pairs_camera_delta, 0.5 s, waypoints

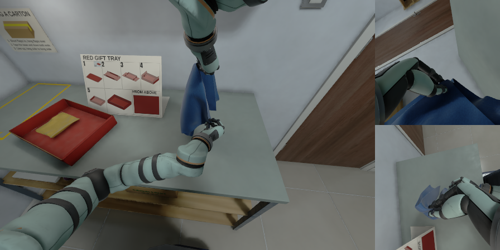R 40 -177 409, -21 -30 93, 54 76 36, 0, tips 12 32 106, 20 41 105, 6 41 107. L 84 -7 534, -11 -48 87, -96 27 2, 0, tips 13 -29 106, 18 -43 106, 3 -42 106. Base. Head 8 36. Camera 1313, -3 -68 -73

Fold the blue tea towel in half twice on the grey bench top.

R: position x=+0 y=+0 z=+0 rotation rx=-0.3 ry=+0.3 rz=+0.4 thumb thumb_x=+3 thumb_y=+24 thumb_z=-10 index index_x=-4 index_y=-13 index_z=-6 middle middle_x=-1 middle_y=-10 middle_z=-5 | L: grip=-1 thumb thumb_x=+2 thumb_y=-22 thumb_z=-9 index index_x=-2 index_y=+16 index_z=-7 middle middle_x=+1 middle_y=+8 middle_z=-4 | base forward=+0 left=+0 turn_left=+0.0
